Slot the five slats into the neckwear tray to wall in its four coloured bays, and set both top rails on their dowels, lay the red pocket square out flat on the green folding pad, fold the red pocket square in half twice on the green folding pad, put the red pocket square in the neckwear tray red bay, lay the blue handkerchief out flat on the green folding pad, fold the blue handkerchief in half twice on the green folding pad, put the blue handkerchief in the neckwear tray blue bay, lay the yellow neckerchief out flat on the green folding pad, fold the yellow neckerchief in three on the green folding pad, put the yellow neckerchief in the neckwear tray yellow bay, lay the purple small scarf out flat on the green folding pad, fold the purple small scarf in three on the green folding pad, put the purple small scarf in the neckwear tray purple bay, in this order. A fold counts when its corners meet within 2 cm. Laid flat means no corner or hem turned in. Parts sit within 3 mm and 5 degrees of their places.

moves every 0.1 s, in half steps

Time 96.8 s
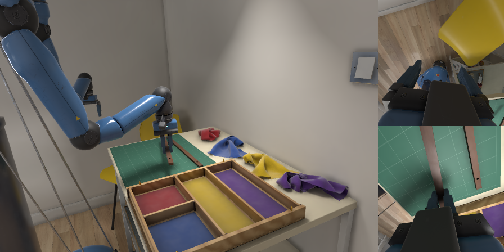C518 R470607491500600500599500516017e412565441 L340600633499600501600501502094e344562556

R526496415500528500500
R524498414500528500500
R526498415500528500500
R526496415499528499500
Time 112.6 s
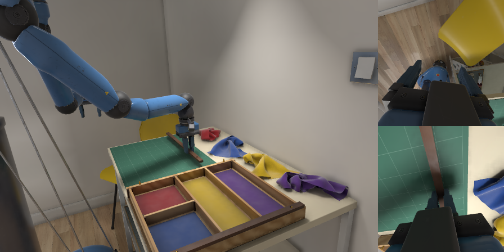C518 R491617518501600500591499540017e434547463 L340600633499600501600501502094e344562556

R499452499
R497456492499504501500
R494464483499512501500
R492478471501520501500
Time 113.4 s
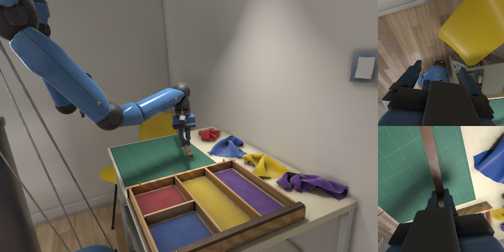C518 R487606507500600501599500516017e427555454 L340600633499600501600501502094e344562556

R484498455499532501500
R485496454500530500500
R484496453500530500500
R482498454500530500500
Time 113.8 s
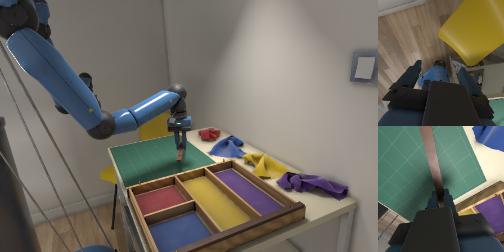C518 R484606497500600500600500492017e422560447 L340600633499600501600501502094e344562556

R484498455499532501500
R485498454499532501500
R485498454500530500500
R484498455500530500500
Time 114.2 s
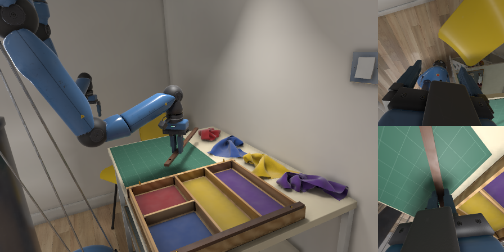C518 R480605487500600500595500468017e417564441 L340600633499600501600501502094e344562556

R484498455500530500500
R484498455500532500500
R484500458500532500500
R484502458500530500500
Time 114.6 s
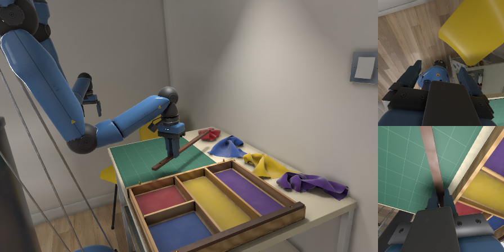C518 R476605477500600501584500446017e411566435 L340600633499600501600501502094e344562556

R482502457499530501500
R482502457499532501500
R484502458500530500500
R484502458500530500500
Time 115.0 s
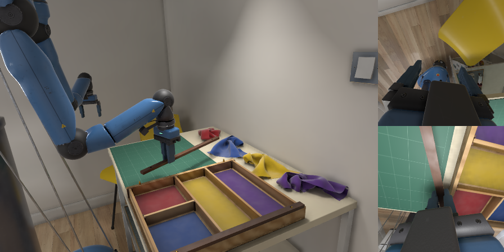C518 R473606469500600500571500430017e406568430 L340600633499600501600501502094e344562556

R484502458500532500500
R484502458499530499500
R484502458499530499500
R487504464500526500500
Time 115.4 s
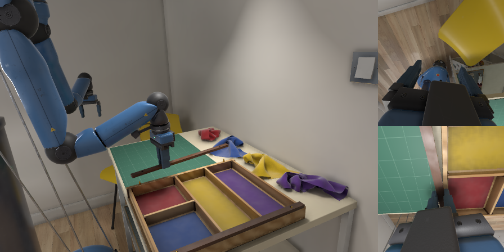C518 R469606458500600500550500413017e399569426 L340600633499600501600501502094e344562556

R489508474500520500500
R492514485500512500500
R497516494
R500514497
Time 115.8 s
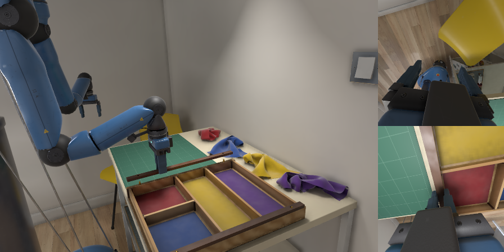C518 R467608455500600500541500409017e396570424 L340600633499600501600501502094e344562556

R500510500
R500504500
hold
hold
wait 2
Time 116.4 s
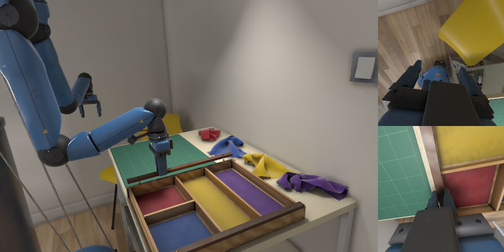C518 R467610454500600500541500409017e396570424 L340600633499600501600501502094e344562556

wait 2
R501502501
R500504503500502500500
R500506503
R500506503
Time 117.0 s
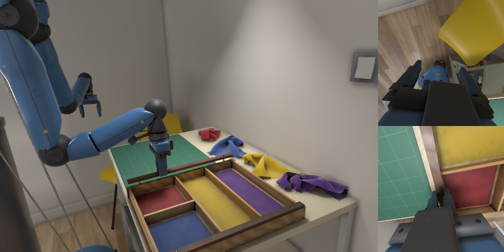C518 R468611455500600500540500409017e396570424 L340600633499600501600501502094e344562556

hold
hold
R500500500
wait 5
R500500500
R500502500
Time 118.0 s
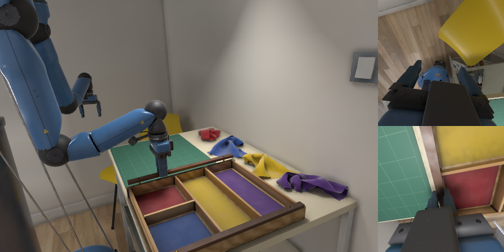C518 R468612455500600500540500409017e396570424 L340600633499600501600501502094e344562556

R500502500
R500504500
R500506500
R500508500
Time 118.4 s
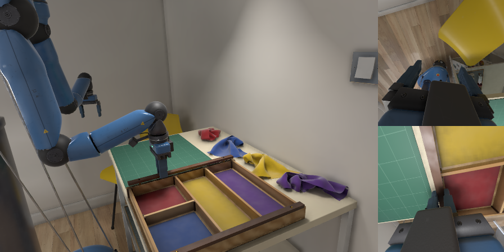C518 R468613455500600500540500409017e396570424 L340600633499600501600501502094e344562556

R500508500
R500508500
R499508499
R499506499
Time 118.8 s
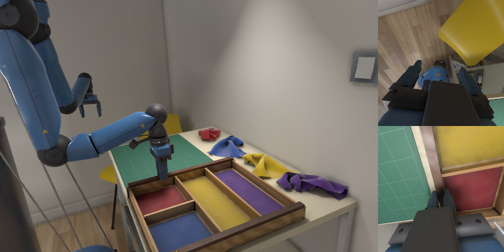C518 R468615455500600500540500409017e396570424 L340600633499600501600501502094e344562556

R500506500
hold
R500500500
hold
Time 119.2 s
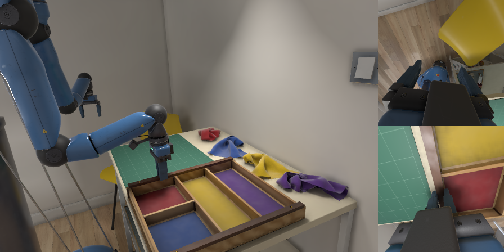C518 R467615455500600500540500409017e395570424 L340600633499600501600501502094e344562556

hold
hold
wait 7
R500500500500500500523
hold
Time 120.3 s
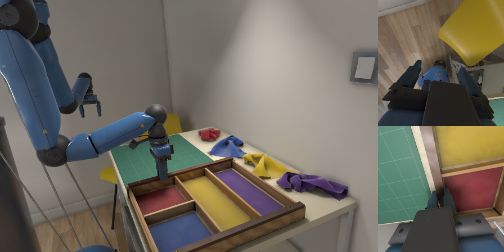C518 R468615455500600500540500409017e395570424 L340600633499600501600501502094e344562556

hold
hold
hold
hold
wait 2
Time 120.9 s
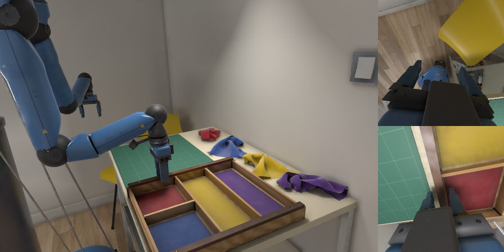C518 R468615455500600500540500409040e395570424 L340600633499600501600501502094e344562556

R500494500 L515496498503504500500
R500488500 L535490497504508498500
R501482501 L554484495507510498500
R500478500 L568482494508512497500
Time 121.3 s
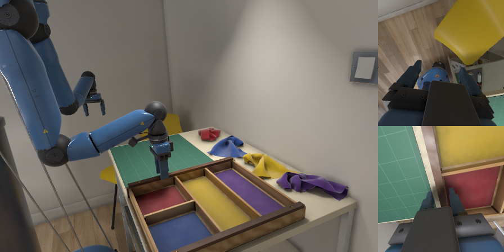C518 R468612455500600500540500409040e396570424 L349597632500600505600500496094e346563554

R500476500 L577480492511516497500
R500474500 L582476493513518495500
R499472499 L586474494511516497500
R499472499 L587476493511516497500
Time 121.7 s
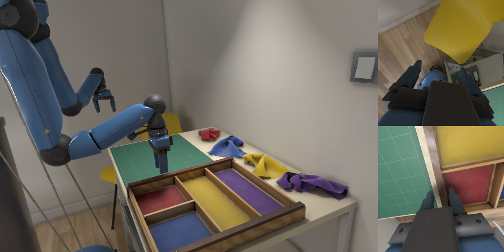C518 R467606455500600500540500409040e397570424 L368592631504599514599498483094e351564551

R503474500 L586478494510518495500
R504474501501500499500 L585478493511518494500
R504474504501498496500 L586476494513518495500
R507476507503498494500 L586476494511518497460
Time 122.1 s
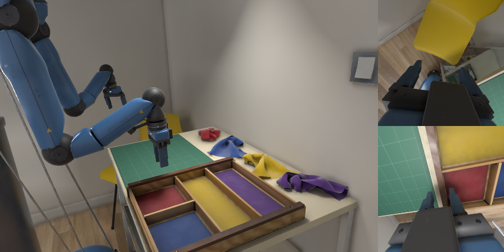C518 R468601456503600501541500409040e398570425 L387587629509597521595497470094e356565549

R510476509505498491500 L585474493511516497460
R512474511505496491500 L586474492513516495460
R512472511507496490500 L586474492511518494460
R513472512508496488500 L586474492510518495468
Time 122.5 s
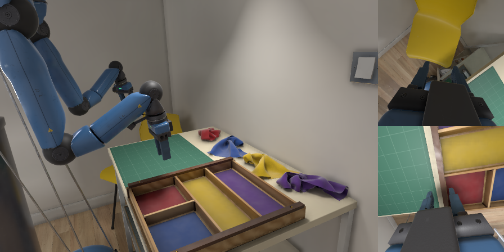C518 R471595458510599506543501410040e399569425 L406582628515595528590498457054e362564549

R515474513508496488500 L587476493513518495500
R516474515508496488500 L589476492513518495500
R518472516509494487500 L589476492511516497500
R516472518509494487500 L589480489510516495500
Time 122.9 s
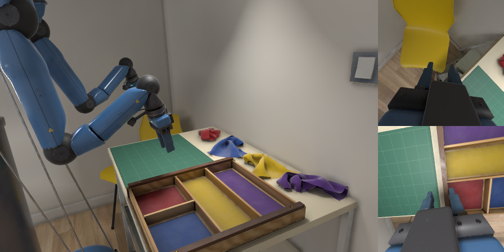C518 R475589462519597513547502412040e399569425 L426577626522592534584500446040e369561551

R516474515506496487500 L589482486508516494500
R516474515508496485500 L587486485505516494500
R516472515509496487500 L588486483505516494500
R516472515508496488500 L587488482507516493500
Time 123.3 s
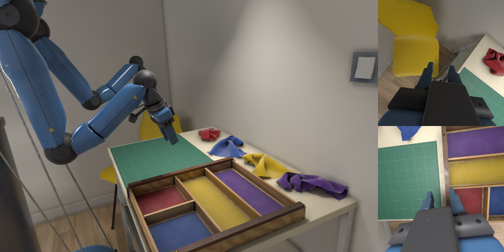C518 R478583465528594519550503413040e400569426 L446573622530589535577499436040e377558551

R515472516508494488500 L587488482507516493500
R515474516508494485500 L587490479505514494500
R515474516508496485500 L587488479504514493500
R515472516509496487500 L585486480504516493500
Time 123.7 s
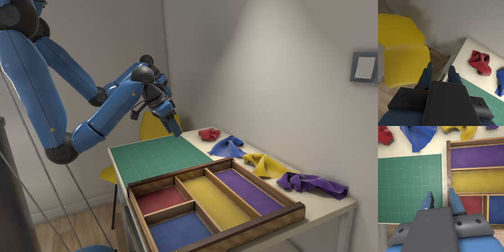C518 R481578468536590525553502415040e400569426 L463572618537586535570499429040e385555552

R516472515509496487500 L587488482505516494500
R516474515509496487500 L588490480505514494500
R516472515509494487500 L588488480505514494500
R515472513506494487500 L588486480504516493500
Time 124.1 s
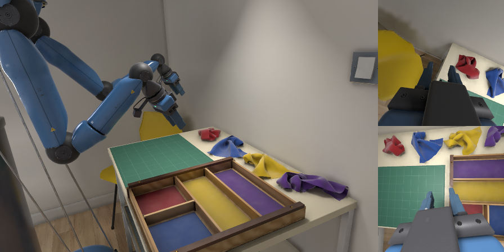C518 R486571472544583533557502418040e401569426 L485569613545583533561499420040e395549552

R515472516506496487500 L588486480504516493500
R515472516509496487500 L587486479505516494500
R515472516509496487500 L585488480507514493500
R513472515506496487500 L585488480507514493500
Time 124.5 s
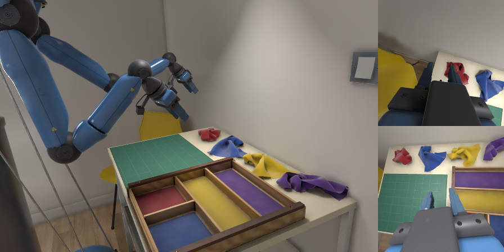C518 R489565476551577539560501420040e402569427 L504566609553579531551500414040e405540553

R512474514508496488500 L576488482505514494500
R512478511507496490500 L564488486503512494500
R509484508504496493500 L548492489501508496500
R505488507503498494500 L531494493503506497500
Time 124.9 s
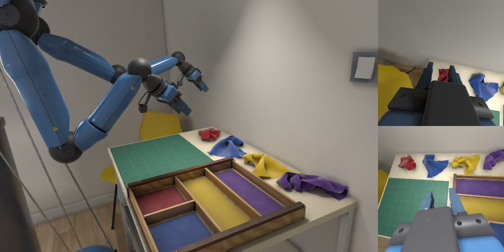C518 R491561478555571543562500422040e402569427 L517564605557577528544500410040e413531553

L515498498
hold
hold
hold
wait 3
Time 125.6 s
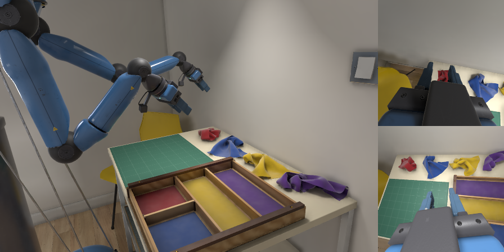C518 R491560478556571544562500422040e402569427 L519564605558576528543500410040e414530554

R500502500 L499502499
R500510500e500510500 L499510499e500510500
R499522499e500524500 L500520500e501522501
R499534499e500536500 L500532500e501534501
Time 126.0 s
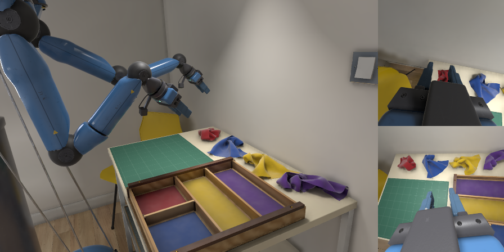C518 R491564478556571544562500422040e402571427 L519568605558576528543500410040e414532553

R500542500e499540499 L500542500e500540500
R500552500e493542496 L500552500e500542500
R500548500e494542497 L500548500e500540500
R500540500e500540500 L500540500e500540500
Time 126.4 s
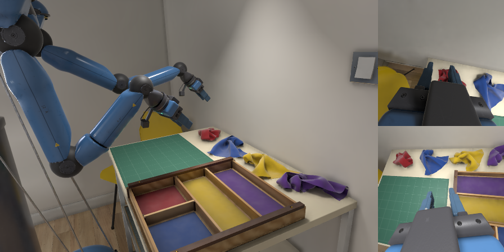C518 R491574478556571544562500422040e401580426 L519578605558577528543500410040e414541553

R500536500e500540500 L500536500e500538500
R500536500e500540500 L500534500e500538500
R500538500e500540500 L500536500e500538500
R500540500e499540499 L500540500e500540500
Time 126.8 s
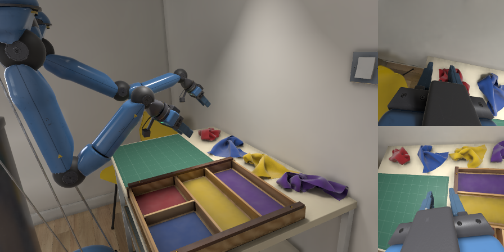C518 R491583478556571544562500422040e401589426 L519587605558576528543500410040e414550553

R499538499e500540500 L500538500e500540500
R499536499e501540501 L499536499e500540500
R500536500e500540500 L499536499e500540500
R500540500e499540499 L500540500e500538500
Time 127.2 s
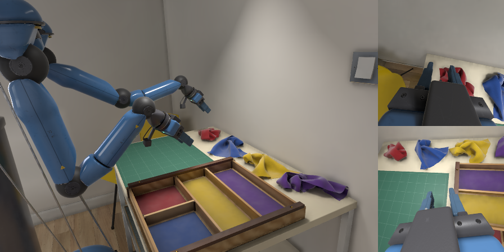C518 R491592478556571544562500422040e401598426 L519596605558576528543500410040e413559553

R500538500e500540500 L500538500e501538501
R500538500e500540500 L500538500e500540500
R500538500e500540500 L500540500e500540500
R499538499e500540500 L500538500e500540500
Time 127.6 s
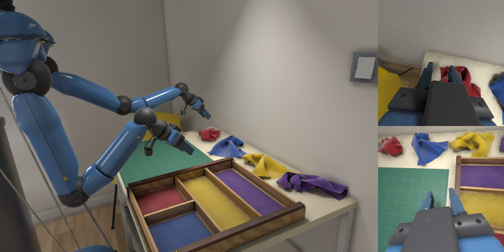C518 R491601478556571544562500422040e401607426 L519605605558577528543500410040e414568553

R500530500e506540503 L500528500e501538501
R500518500e507530504 L500516500e501528501
hold
L499500499
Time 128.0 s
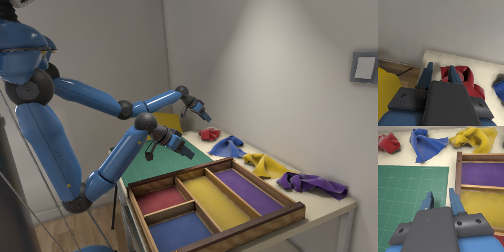C518 R491604478556571544562500422040e402613427 L519608605558576528543500410040e414573554

hold
hold
hold
hold
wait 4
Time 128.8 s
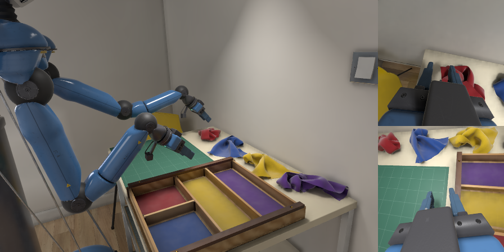C518 R491604478556571544562500422040e402613427 L519608605558576528543500410040e414573553

L501506501500500500492
L506512503
L509520502
L510524504
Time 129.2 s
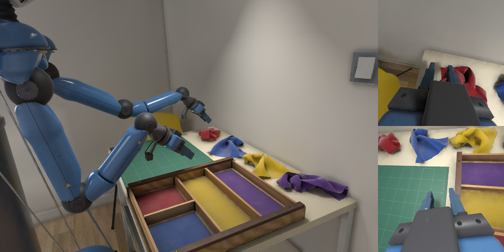C518 R491604478556571544562500422040e402613427 L520610606558576528543500410032e415572554

L510526504
L510526504
L509528502
L507524501
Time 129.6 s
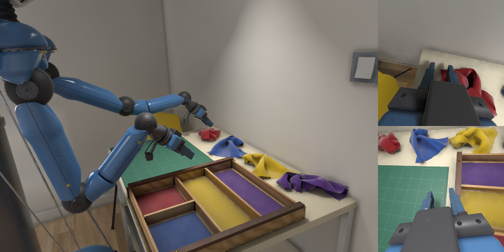C518 R491604478556571544562500422040e402613427 L522617607558577528543500410032e417569555

L506518500
L503516500
L503510500
L501506499
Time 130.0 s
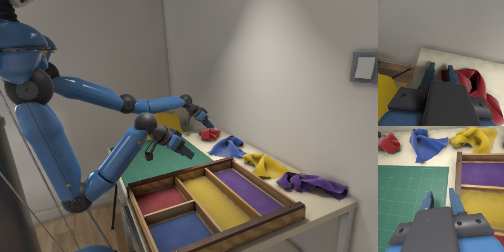C518 R491604478556571544562500422040e402613427 L523621607558577528543500410032e418566555

hold
L499502499
hold
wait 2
L500502500
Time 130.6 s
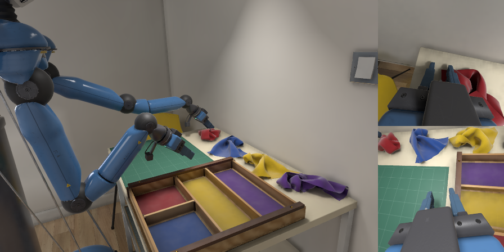C518 R491604478556571544562500422040e402613427 L523621606558576528543500410032e418566555

L500504500
L500504500
L500504500
L499506501
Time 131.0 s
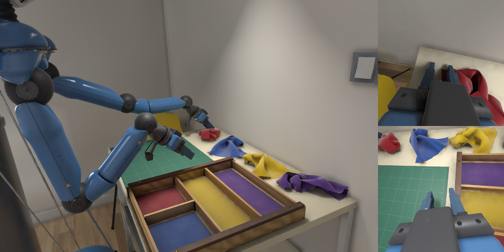C518 R491604478556571544562500422040e402613427 L523622606558577528543500410032e418565555

L499508501
L499508501
L500508500
L499510501
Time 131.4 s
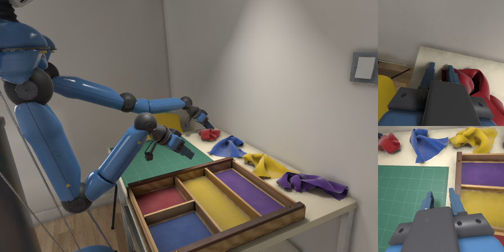C518 R491604478556571544562500422040e402613427 L523623607558576528543500410032e419565555

L500500500
hold
hold
hold
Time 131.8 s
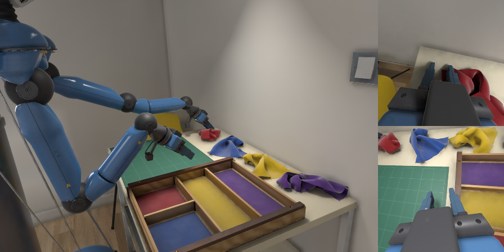C518 R491604478556571544562500422040e402613427 L523623607558576528543500410032e418565555

hold
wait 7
L499504501
hold
L499506499
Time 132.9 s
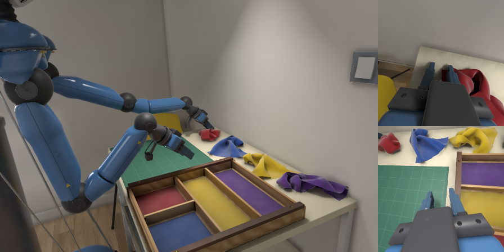C518 R491604478556571544562500422040e402613427 L523623607558576528543500410032e418565555

L500506500499500501492
hold
hold
hold
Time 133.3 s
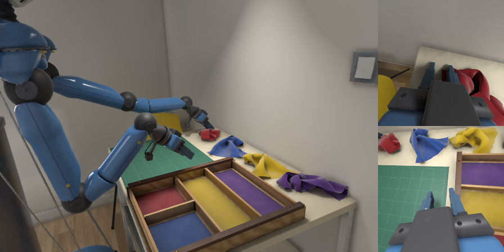C518 R491604478556571544562500422040e402613427 L523623607558577527543499410026e419564556

hold
hold
L499506501501500501492
hold
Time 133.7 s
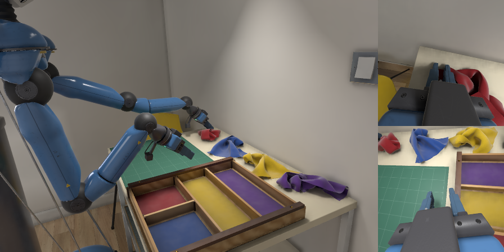C518 R491604478556571544562500422040e402613427 L524623607558576528543500410016e419564556

L497508500500500500493
hold
L497508503500500503495
hold
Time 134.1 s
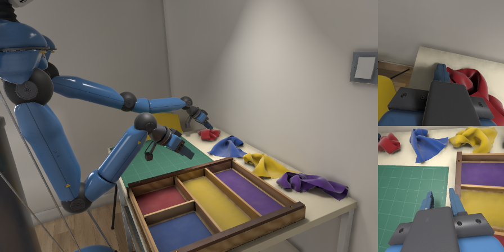C518 R491604478556571544562500422040e402613427 L524623607558576528543500410000e419564556

hold
hold
hold
hold
L497510500
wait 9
L496508502
hold
